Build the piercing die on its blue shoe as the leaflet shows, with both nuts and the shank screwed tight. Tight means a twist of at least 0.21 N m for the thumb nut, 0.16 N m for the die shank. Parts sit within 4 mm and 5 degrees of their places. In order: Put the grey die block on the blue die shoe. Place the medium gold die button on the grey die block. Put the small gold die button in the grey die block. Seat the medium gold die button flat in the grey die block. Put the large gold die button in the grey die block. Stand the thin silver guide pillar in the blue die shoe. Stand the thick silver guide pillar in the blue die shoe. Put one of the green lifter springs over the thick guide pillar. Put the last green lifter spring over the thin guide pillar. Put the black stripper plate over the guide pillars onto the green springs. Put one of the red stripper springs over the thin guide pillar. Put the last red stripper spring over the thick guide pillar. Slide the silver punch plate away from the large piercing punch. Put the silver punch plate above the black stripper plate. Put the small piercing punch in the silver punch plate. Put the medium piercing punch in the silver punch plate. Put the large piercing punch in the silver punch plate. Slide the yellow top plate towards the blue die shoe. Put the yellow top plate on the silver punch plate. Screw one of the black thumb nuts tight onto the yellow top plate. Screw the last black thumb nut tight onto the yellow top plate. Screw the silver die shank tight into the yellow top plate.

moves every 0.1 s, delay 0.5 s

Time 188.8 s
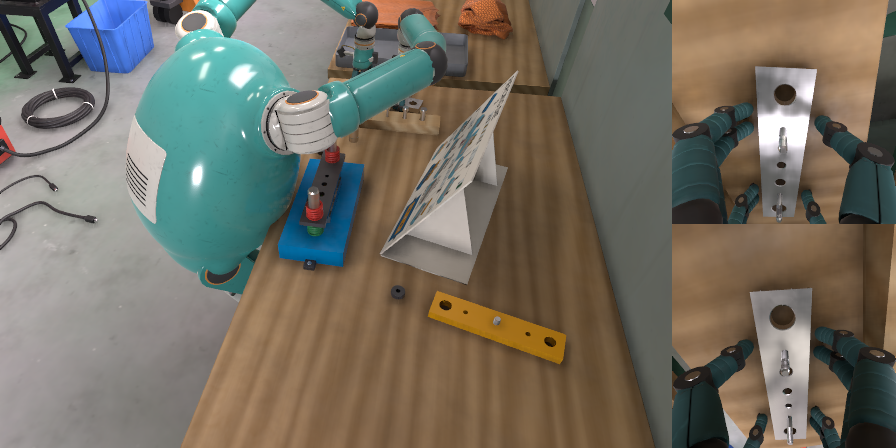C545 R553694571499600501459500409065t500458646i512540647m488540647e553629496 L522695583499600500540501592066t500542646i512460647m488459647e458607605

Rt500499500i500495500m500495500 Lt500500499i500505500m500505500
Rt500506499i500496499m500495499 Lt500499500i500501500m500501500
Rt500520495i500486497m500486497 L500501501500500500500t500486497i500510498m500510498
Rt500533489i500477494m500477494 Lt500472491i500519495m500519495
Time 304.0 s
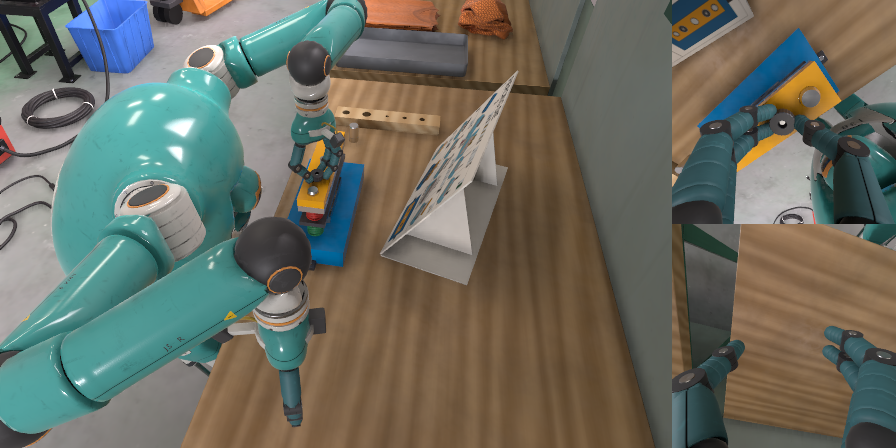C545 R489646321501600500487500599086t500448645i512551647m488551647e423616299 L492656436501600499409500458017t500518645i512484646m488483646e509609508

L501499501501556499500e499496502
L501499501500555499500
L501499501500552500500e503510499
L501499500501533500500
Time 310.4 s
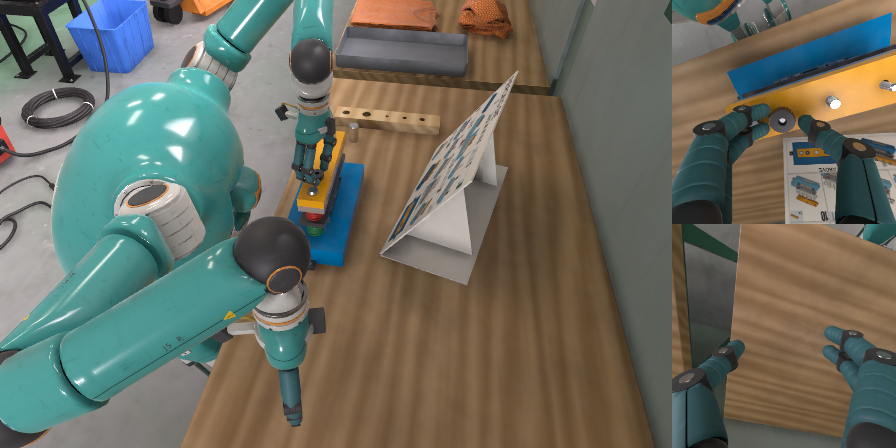C545 R489646321501600500487500599086t500448645i512551647m488551647e423616299 L492656436500600500553500585028t500523645i512478647m488478647e488574507

L500500499501555500500t500472485i500522490m500521490
L500500499501555500500t500473486i500520491m500520491
L499500499500556500500t500473486i500520491m500521491e509514499
L499499499500556500500t500472486i500521491m500522491
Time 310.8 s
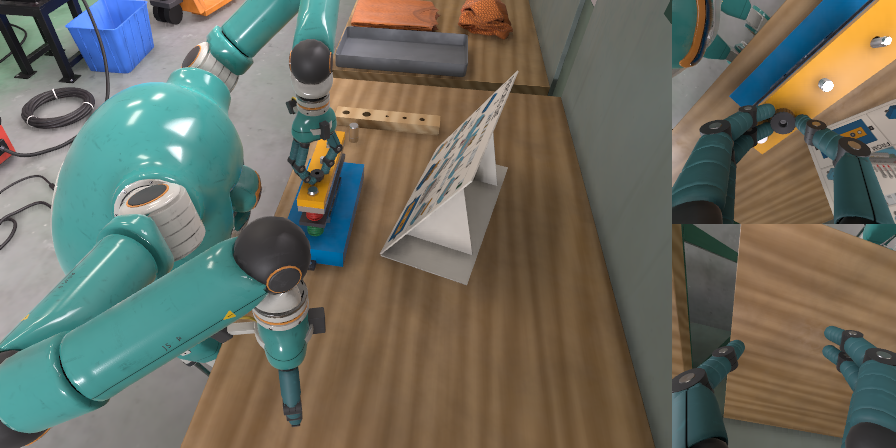C545 R489646321501600500487500599086t500448645i512551647m488551647e423616299 L492656436499600500592501540022t500521646i512482647m488482647e496583509

L499499499501555500500t500471485i500522490
L498499499501555500500
L498499500500556500500
L498499500500556500500e504508501
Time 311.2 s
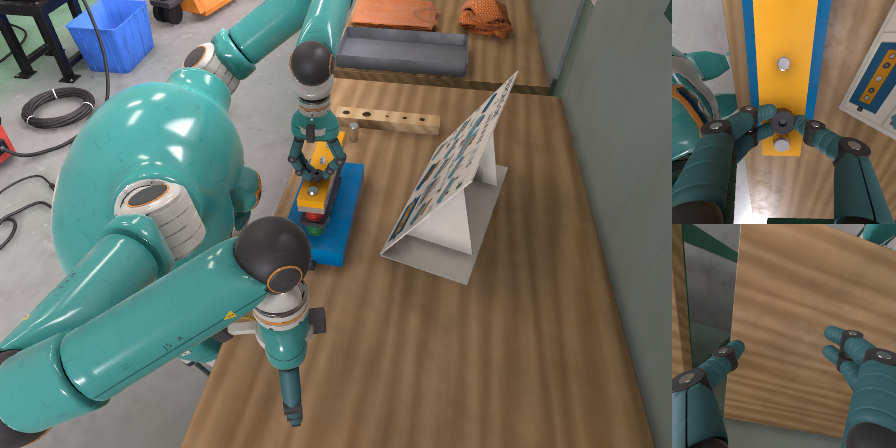C545 R489646321501600500487500599086t500448645i512551647m488551647e423616299 L493656436499600501592501460017t500518644i512484646m488483646e501591509

L498499500500555500500
L498499501500555500500t500472486i500521491
L498499501500555500500e506514500
L499499501500556500500
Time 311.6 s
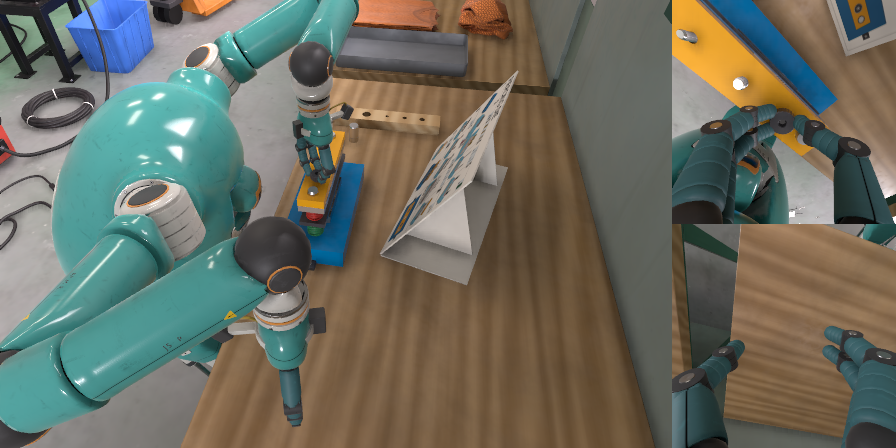C545 R489646321501600500487500599086t500448645i512551647m488551647e423616299 L493656436500600502542501409017t500518645i512484646m488483646e504596508

L499499501501556499500
L499499502501555499500e506513498
L499499502500555500500
L500499502500556500500t500473487
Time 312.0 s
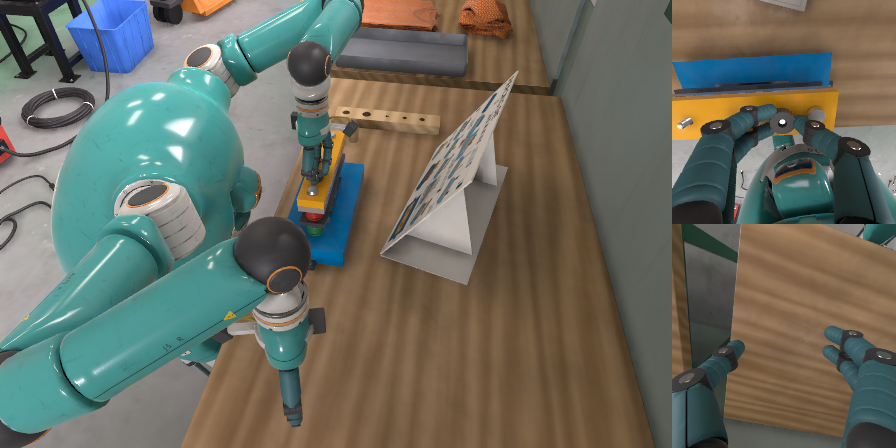C545 R489646321501600500487500599086t500448645i512551647m488551647e423616299 L492656435501600500452500412017t500518645i512484646m488483646e507603508

L500499502501556500500e503510497
L500499501501555500500e499497502
L501499501501555500500e499497502
L501499501500556500500t500474487i500520491e500501502
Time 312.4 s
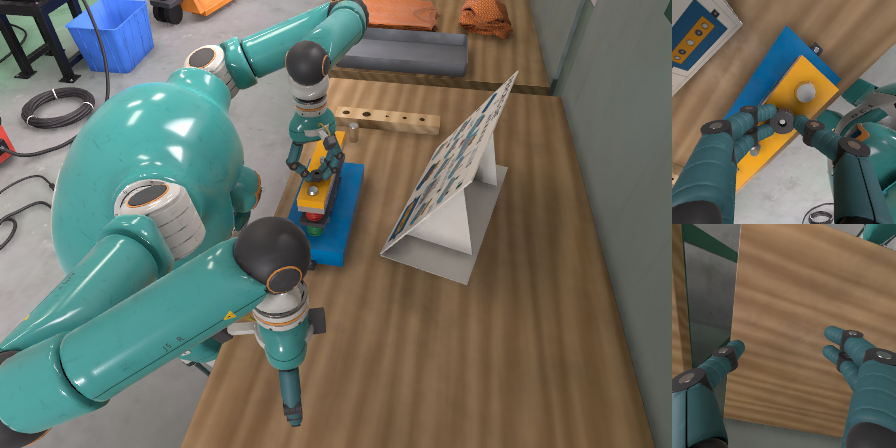C545 R489646321501600500487500599086t500448645i512551647m488551647e423616299 L492656436501600500406501467017t500518645i512484646m488483646e509608507

L501499501500556500500e500501502
L501499501501551500500t500475488i500520492m500521491
L501499500501532500500e501502498
L501499500500512500500
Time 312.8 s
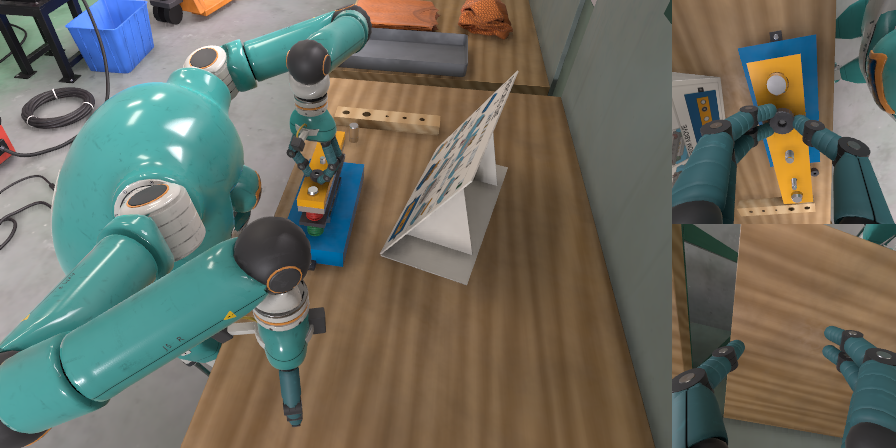C545 R489646321501600500487500599086t500448645i512551647m488551647e423616299 L492656436500600499417501556017t500518645i512484646m488483646e510612507

Lt500480491i500515494m500517493
hold
Lt500484493i500513495m500514495
L500497500t500494498i500504499m500505499
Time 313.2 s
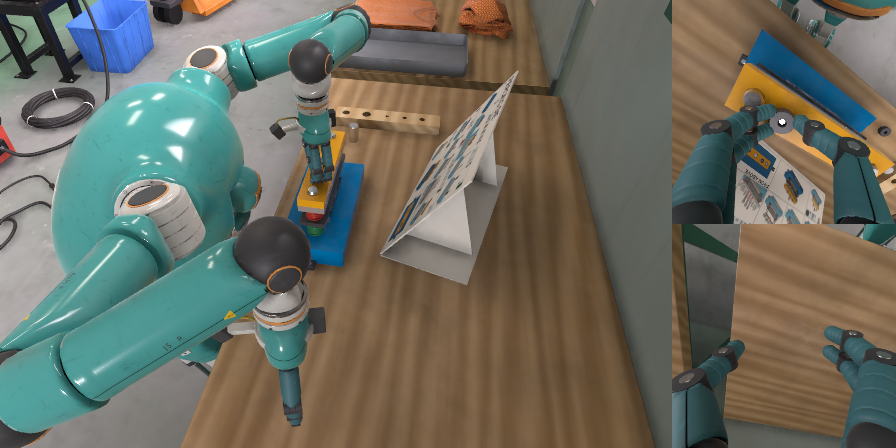C545 R489646321501600500487500599086t500448645i512551647m488551647e423616299 L492656436499600499479500598017t500518645i512484646m488483646e511614507

Lt500501500i500499500m500499500
L501497500501500500500t500502500i500498500m500498500
L501497500501499500500t500503499i500497499m500497499
L500498500501492500500t500503499i500497499m500496499
L500498500500483500500t500505500i500494500m500495500
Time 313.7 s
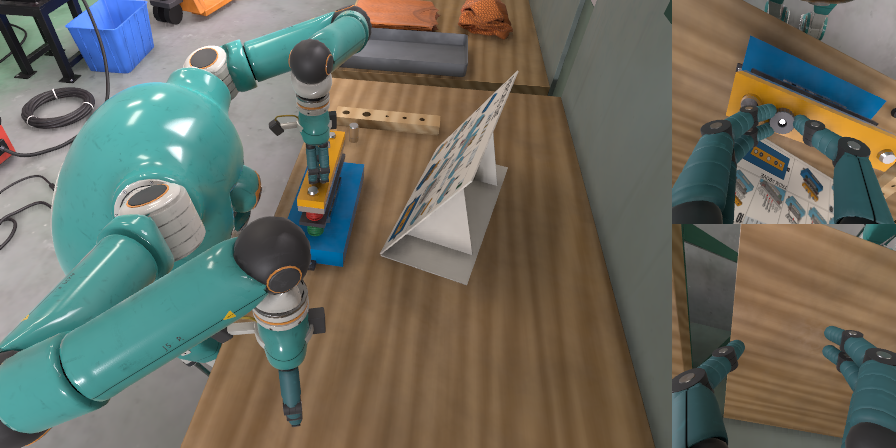C545 R489646321501600500487500599086t500448645i512551647m488551647e423616299 L492656436499600499484501599018t500518645i512484646m488482646e511613507

L500499500500467500500
L499499500500452500500
L499500499500445500500e493481505
L499500499499444500500
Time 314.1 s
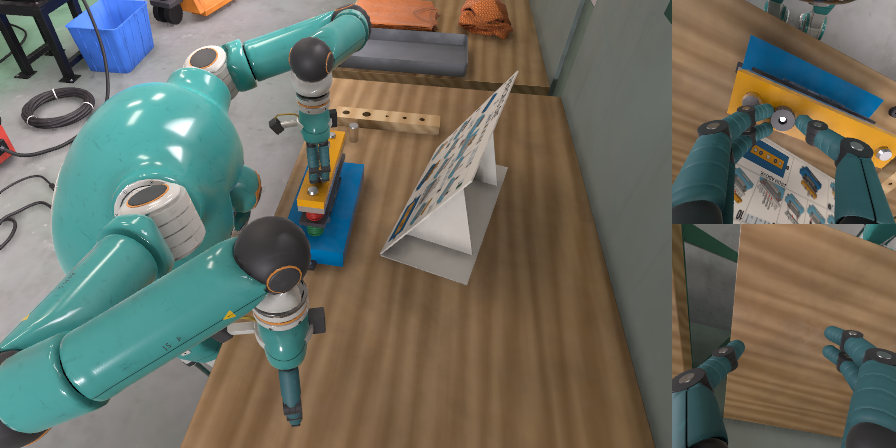C545 R489646321501600500487500599086t500448645i512551647m488551647e423616299 L492655436499600500482500598024t500521645i512481646m488480646e510613507

L500500500499444500500
L500500500499444500500e493485503
L500500499499444500500
L500500499499444500500e491482502
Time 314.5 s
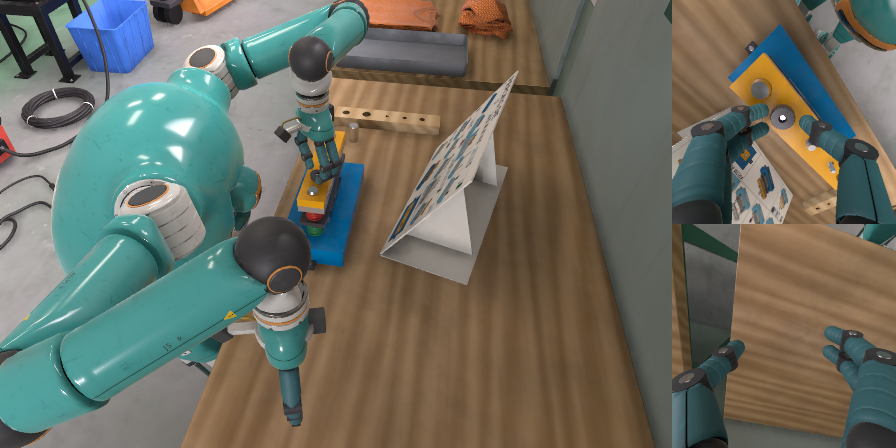C545 R489646321501600500487500599086t500448645i512551647m488551647e423616299 L492654436499600500425499566033t500526645i512475647m488476646e508607508

L500500499500444501500
L500499500500444501500
L501500500499444500500e489481501
L501500500499444499500
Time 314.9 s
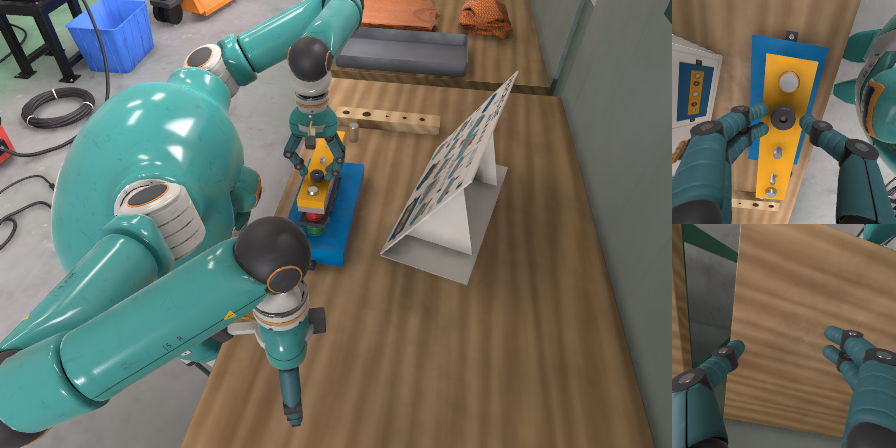C545 R489646321501600500487500599086t500448645i512551647m488551647e423616299 L492654436500600499401500488033t500526645i512475647m488476646e505600509

L500499500500444500500
L500500500500444500500e489483498
L501500500499444500500
L501500500499444500500
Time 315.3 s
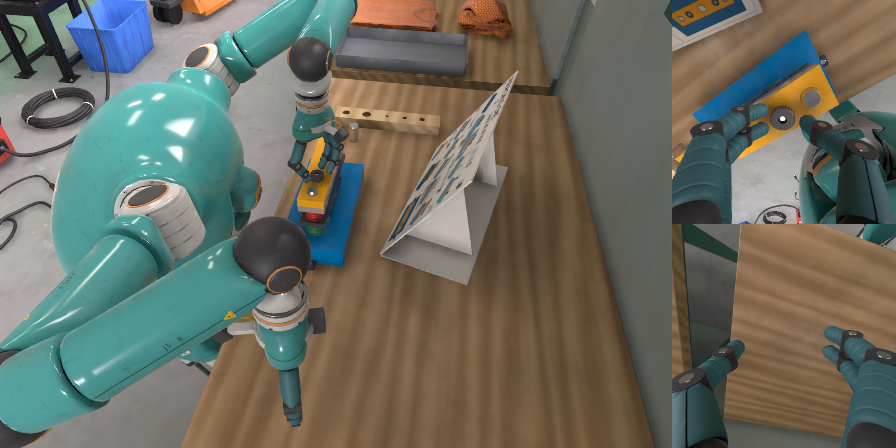C545 R489646321501600500487500599086t500448645i512551647m488551647e423616299 L492654436500600500435499424033t500526645i512475647m488476646e503595509

L500500500499444500500e486481496
L501499500500444500500
L500499500500444500500e492489497
L500500501500444500500e497496499
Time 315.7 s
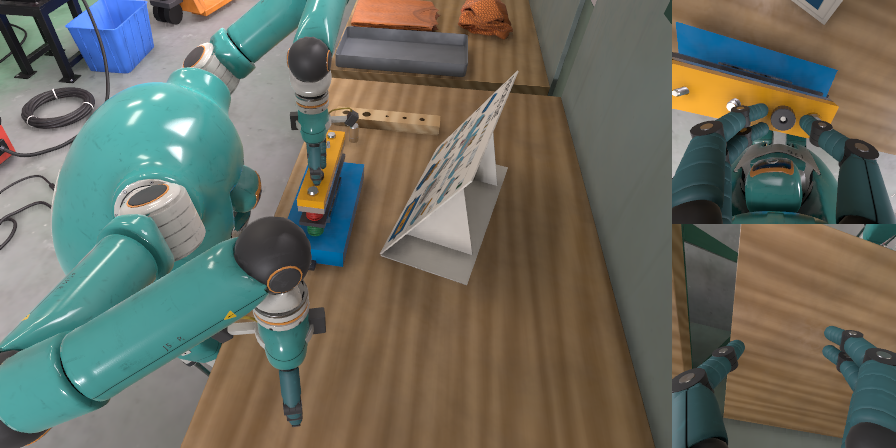C545 R489646321501600500487500599086t500448645i512551647m488551647e423616299 L492655435501600500513500401033t500526645i512475647m488476647e498587509

L500501501499444500500e499499500
L500500501499444500500e502503501
L500500501499444500500
L500501500500444500500e499499499
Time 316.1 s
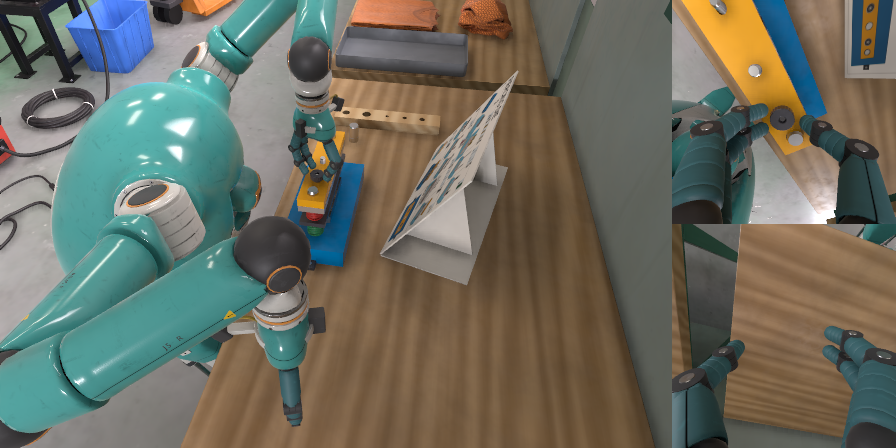C545 R489646321501600500487500599086t500448645i512551647m488551647e423616299 L493654435501600500583500444033t500526645i512475647m488476647e492579508

L500501500500444500500
L500501501499448500500
L500500500499467500500
hold
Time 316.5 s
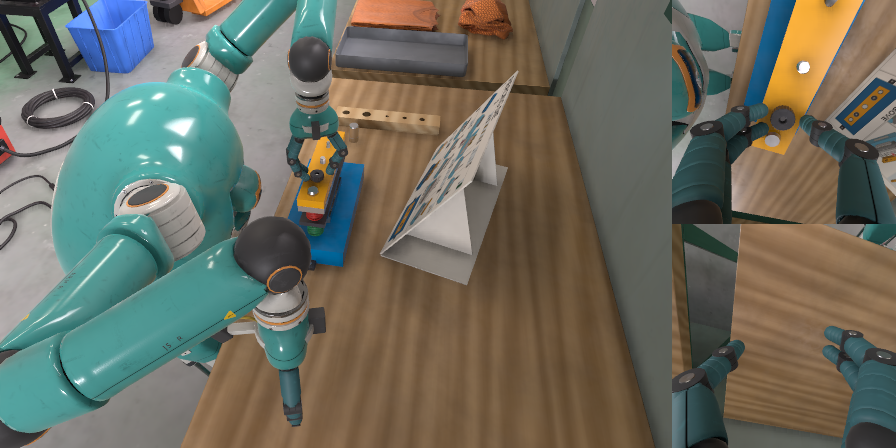C545 R489646321501600500487500599086t500448645i512551647m488551647e423616299 L493655436500600500594500534033t500526645i512475647m488476647e491578508

L500500500
hold
Lt500497500i500504500m500504500
L499502500500502500500t500496500i500505500m500505500
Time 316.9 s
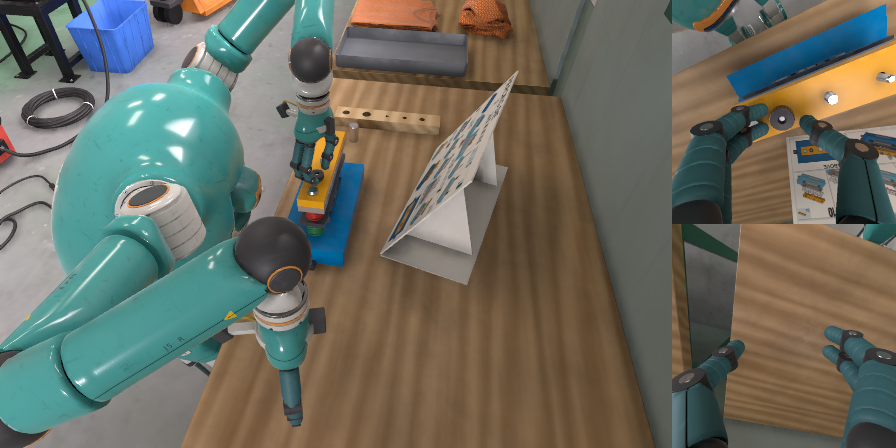C545 R489646321501600500487500599086t500448645i512551647m488551647e423616299 L492655436500600500550500586033t500526645i512475647m488476647e488575507

L500504500500503500500i500505500
L500503501500503501500t500496501i500505500m500505500
Lt500496501i500505500m500505500
L500499500500501500500t500496500i500505500m500501500
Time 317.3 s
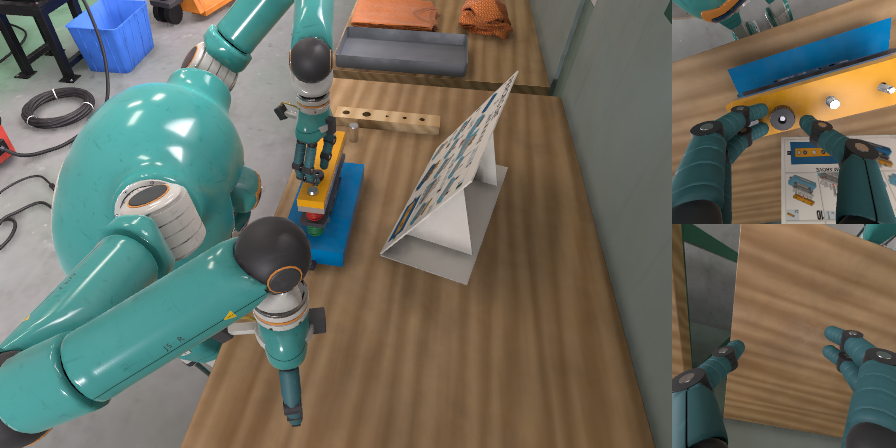C545 R489646321501600500487500599086t500448645i512551647m488551647e423616299 L492655436500600500549500587032t500525645i512475647m488476647e488575507

L500499500500503500500i500501500m500499500
L500500500500507500500t500488495i500509496m500510496
L500500500500514500500t500476488i500519492m500520492
L500500500500531500500t500474487i500520491m500522491
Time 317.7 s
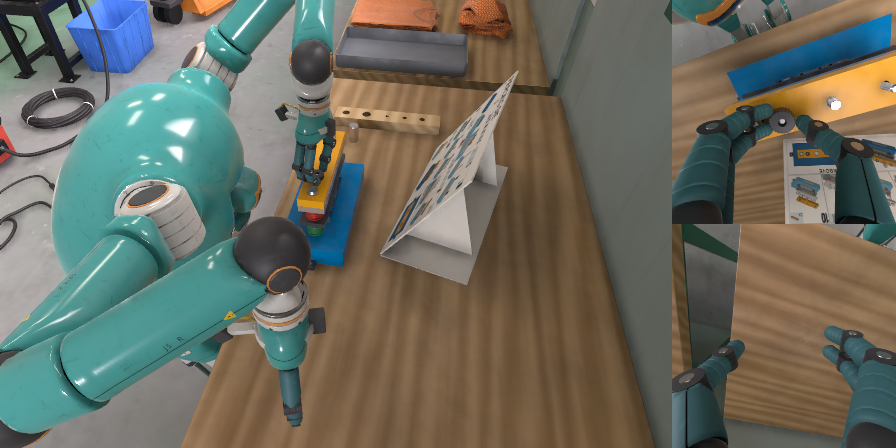C545 R489646321501600500487500599086t500448645i512551647m488551647e423616299 L492656436499600500552500585023t500521646i512481647m488481647e489576507

L500499499501547500500t500478489i500517493m500519493
L500499499501555500500t500477489i500517493
L500499499500557500500m500519492e511514502
L500499499500557500500t500475487i500519492m500521491
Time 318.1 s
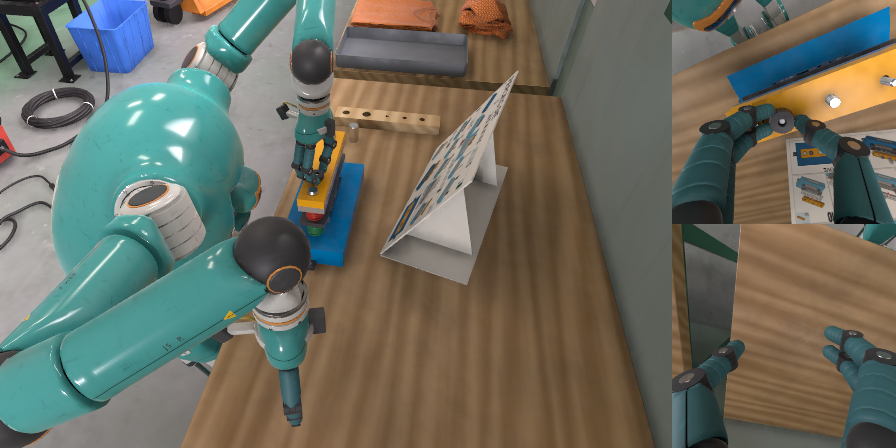C545 R489646321501600500487500599086t500448645i512551647m488551647e423616299 L492656436499600500559500581019t500519645i512483646m488482646e490576507

L499499499501556500500t500472485i500521491m500523490
L499499499501556500500t500469483i500523489m500525489
L499499499500557500500
L498499500500557500500e508514501
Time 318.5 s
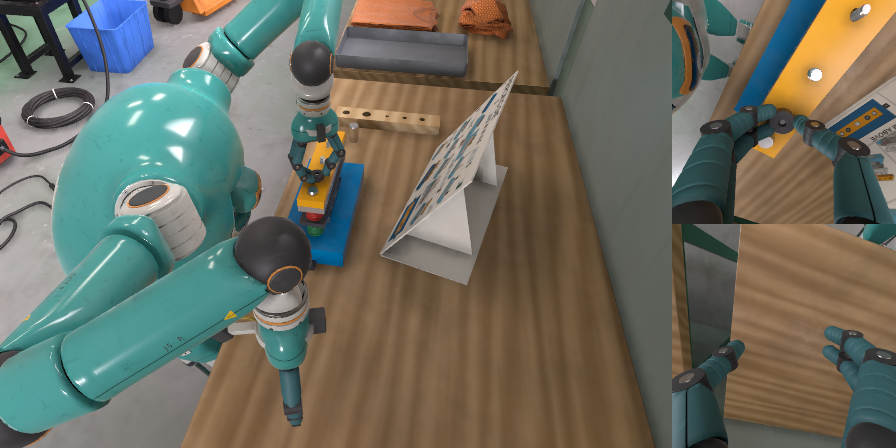C545 R489646321501600500487500599086t500448645i512551647m488551647e423616299 L493656436499600501597500524018t500518645i512484646m488483646e495582508

L498499500500557499500
L498499500501557499500
L498499500501557500500
L498499501501556500500e507514500
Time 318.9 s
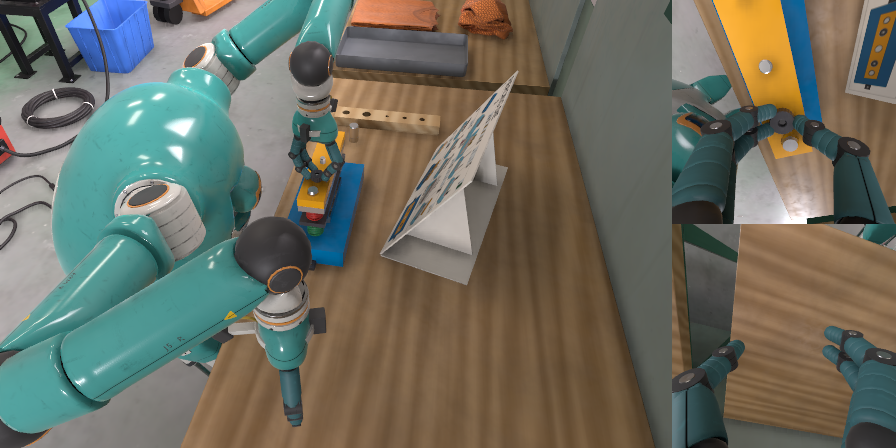C545 R489646321501600500487500599086t500448645i512551647m488551647e423616299 L493656436500600501576501435017t500518645i512484646m488483646e501591509

L498499501500556500500
L498499501501557500500
L499499502501557500500
L499499502501557500500e506515500
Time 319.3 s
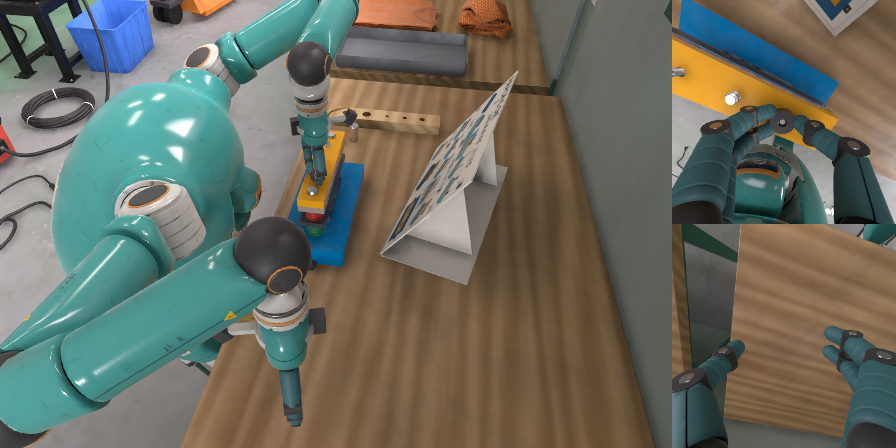C545 R489646321501600500487500599086t500448645i512551647m488551647e423616299 L492656435501600500501500400017t500518645i512484646m488483646e505598509

L499499502501557500500
L499499502501556500500
L500499502500556500500e505516499
L500498502500557500500e501504502
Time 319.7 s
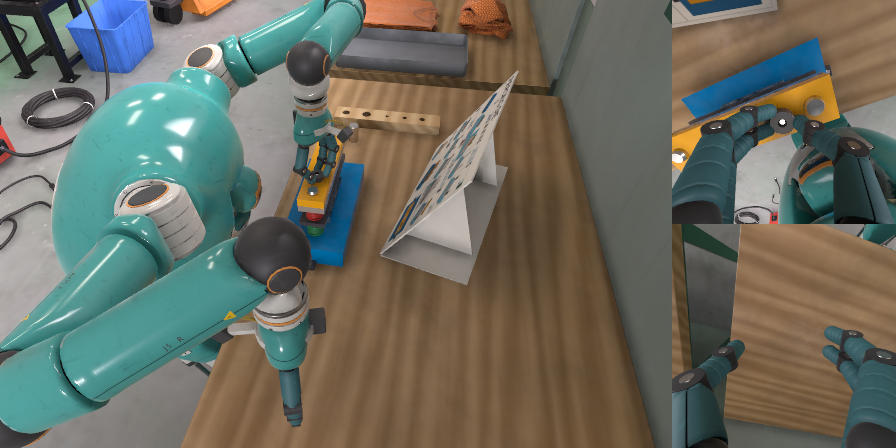C545 R489646321501600500487500599086t500448645i512551647m488551647e423616299 L492656435501600499426500433017t500518645i512484646m488483646e508606508

L500498502501553500500e500500501
L501498502501533500500m500524489
L501499501500512500500i500522490
Lm500525488
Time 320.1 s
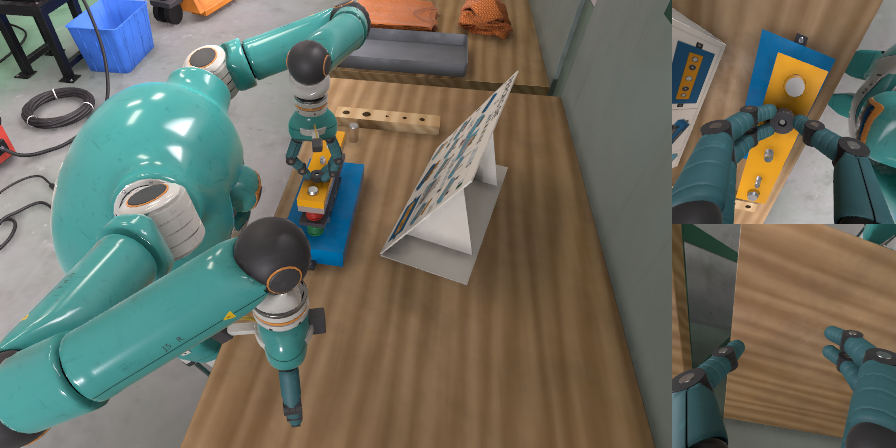C545 R489646321501600500487500599086t500448645i512551647m488551647e423616299 L492656436500600498401500511017t500518645i512484646m488483646e510613507

hold
L501499501501503500500
L501499501501521500500e499496500
L501498501501540500500e498493500
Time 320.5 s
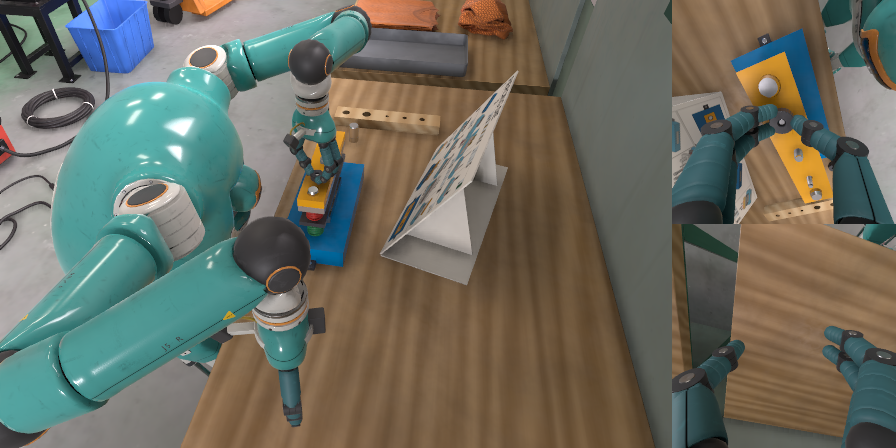C545 R489646321501600500487500599086t500448645i512551647m488551647e423616299 L492656436499600499419500558015t500516644i512485645m488484646e511614507

L502498501502549499500
L502499501502548499500
L502499501501530500500
L502499500500511500500
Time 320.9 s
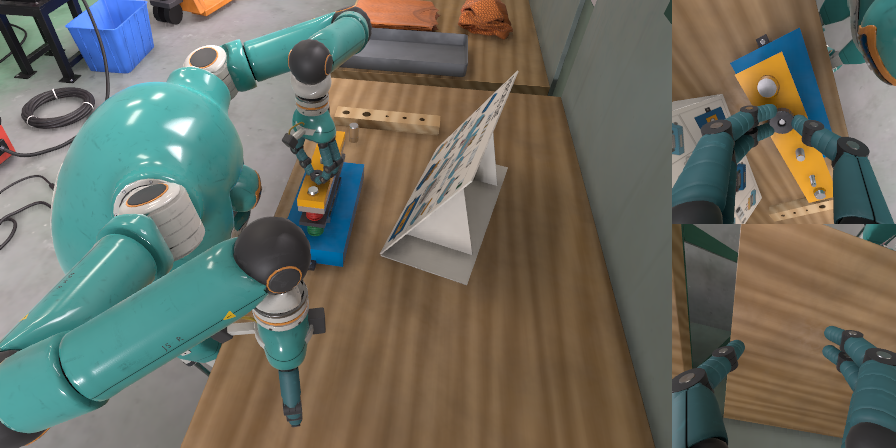C545 R489646321501600500487500599086t500448645i512551647m488551647e423616299 L492656436499600499423500563016t500517644i512484646m488483646e511614507

Li500526488
L500499500
L500499500501503500500
L500499499501514500500
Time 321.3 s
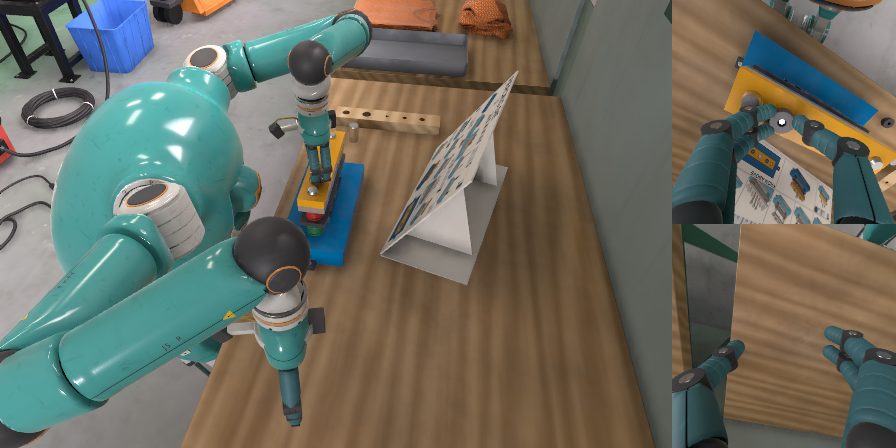C545 R489646321501600500487500599086t500448645i512551647m488551647e423616299 L492656436500600501478499597017t500517645i512483646m488483646e511615506

L500499499500524500500
L500499499500519500500
hold
Li500528487m500523489
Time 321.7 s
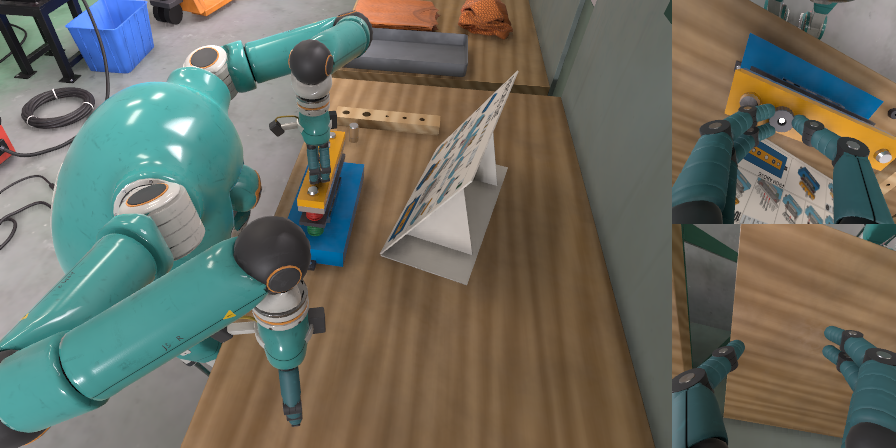C545 R489646321501600500487500599086t500448645i512551647m488551647e423616299 L492656436500600501483499599017t500517645i512483646m488484646e511616506

hold
Lt500476488i500522491m500517492
L498498499t500492497i500508498m500506498
L497497499t500501500i500499500m500499500
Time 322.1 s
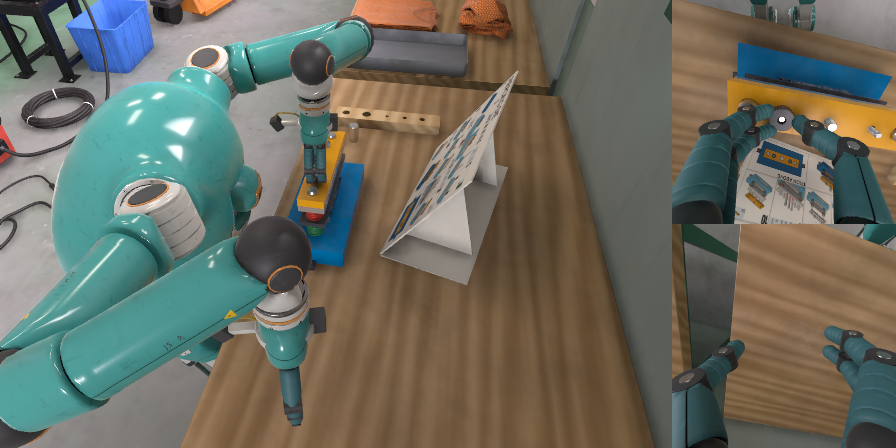C545 R489646321501600500487500599086t500448645i512551647m488551647e423616299 L493656436500600501505499600017t500517645i512482646m488485646e512618505

L497497499499501500500t500502500i500498500m500498500
L497498499499500501500t500503500i500497500m500497500
L497498500499493501500t500503500i500496500m500496500e498494501
L498499500500482500500t500505500i500496500m500492500
L499499500500465500500t500505500m500492500
L500500499499451500500t500503500m500495500e495484505
L500500500499444500500i500499500
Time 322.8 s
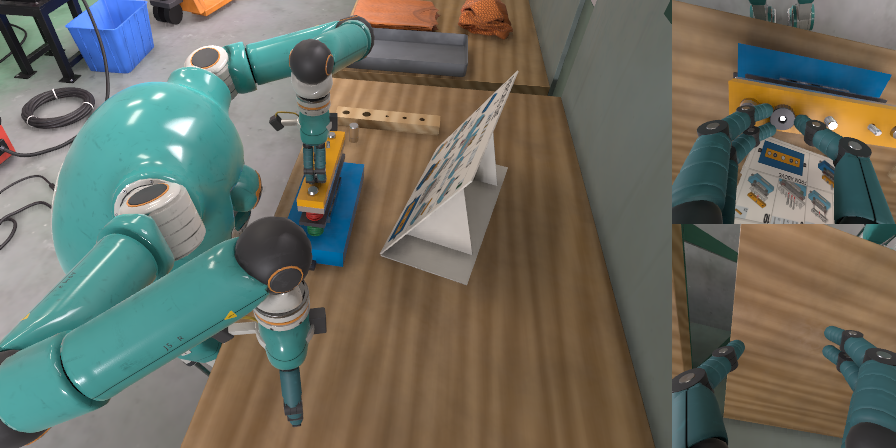C545 R489646321501600500487500599086t500448645i512551647m488551647e423616299 L493655436500600500506500600022t500521645i512480647m488483647e512618505

L499499500499443500500
L499499500499443500500e493483504
L500500499500442501500
L500500499499442501500e493483504
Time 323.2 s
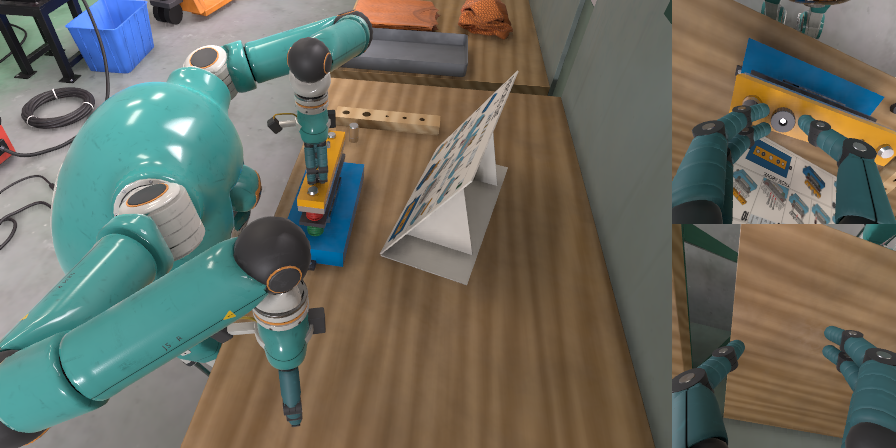C545 R489646321501600500487500599086t500448645i512551647m488551647e423616299 L492655436499600500478500598031t500525645i512476647m488477647e511615505

L500500499499442500500
L500500500500443500500e491480503
L500501500500443500500
L501500499499442500500
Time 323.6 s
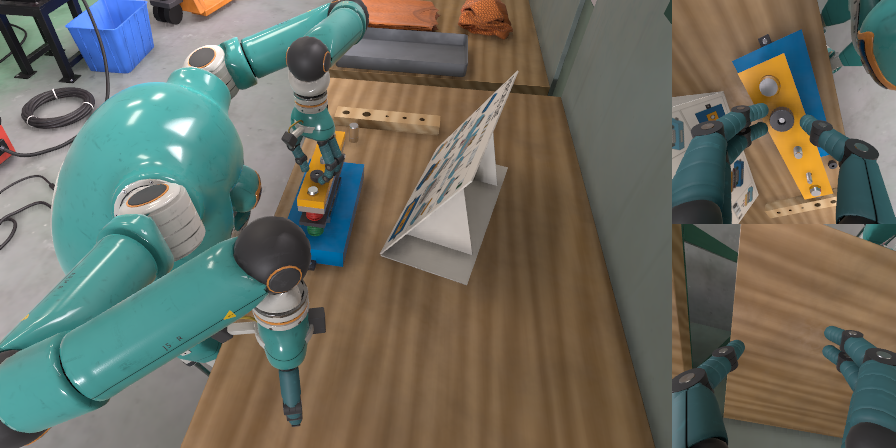C545 R489646321501600500487500599086t500448645i512551647m488551647e423616299 L491655436500600499408500539034t500526645i512475647m488475647e508605508

L500500499499442500500e491483501
L500501500499443500500
L501501500500447500500
L501501500500466500500e493488500
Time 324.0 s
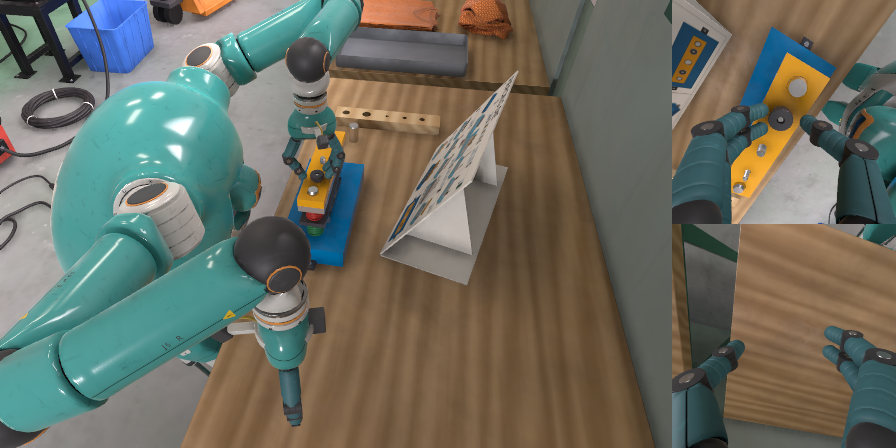C545 R489646321501600500487500599086t500448645i512551647m488551647e423616299 L491655435500600499406500465034t500526645i512475647m488475647e505599509

hold
L500500500500498500500
hold
hold
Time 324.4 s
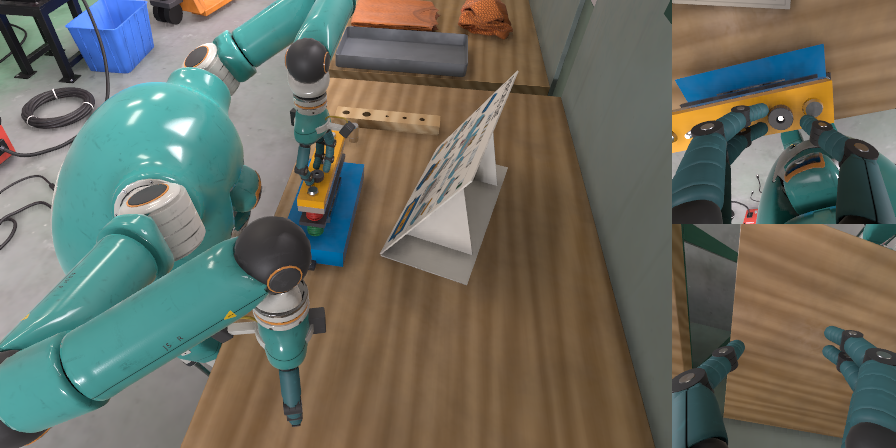C545 R489646321501600500487500599086t500448645i512551647m488551647e423616299 L492655435501600500476500403034t500526645i512475647m488475647e501591509

hold
L500502500500502500500t500496500i500506500m500505500
L501503501500504501500
Lt500496500m500505500
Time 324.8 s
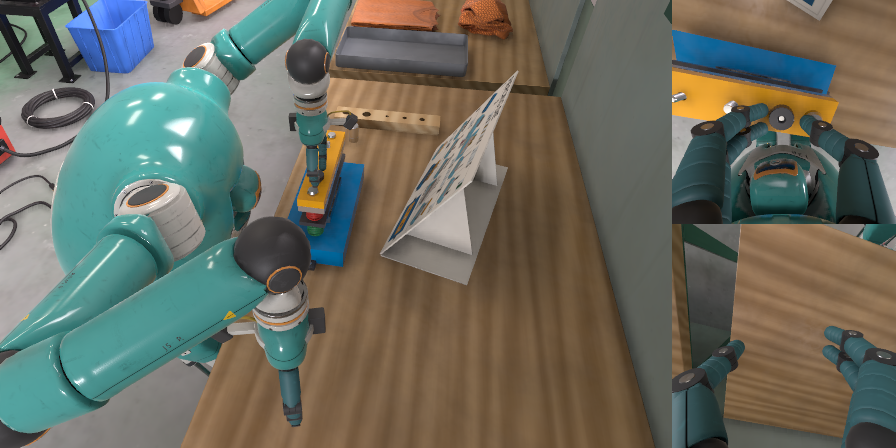C545 R489646321501600500487500599086t500448645i512551647m488551647e423616299 L492655435501600500496500400034t500526645i512475647m488475647e500589509

L502502502501501501500t500496501i500501500m500505500
L501502502501502501500t500496500m500505500
L501502500501503501500t500495500m500505500
L500500500500507500500t500499500m500502500
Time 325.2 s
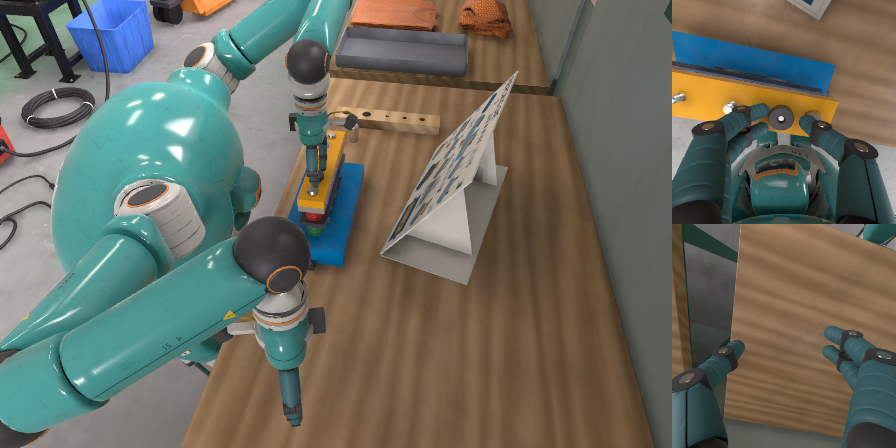C545 R489646321501600500487500599086t500448645i512551647m488551647e423616299 L492655435500600499493499400029t500524645i512478647m488478647e500590509

L500500500500514500500t500488496i500511497m500509497
L500500500500529500500t500476489i500520492m500519492
L500500500501544500500t500467482i500526488m500525488
L500500500501551500500i500524489e508514497
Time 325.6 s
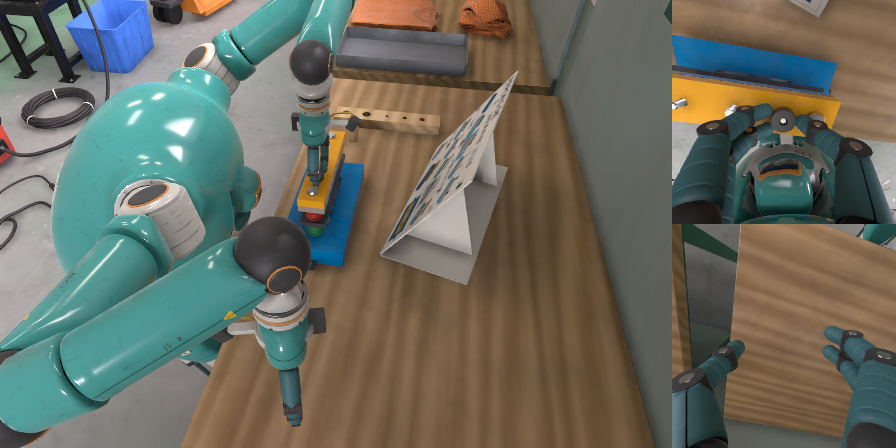C545 R489646321501600500487500599086t500448645i512551647m488551647e423616299 L492656436499600500490500401023t500521646i512480647m488482647e501591509

L501500500500549499500i500526489m500523489
L501499499499531499500i500528488m500520490
L502499498499512500500i500531486m500517492
Lt500472485i500533485m500512495
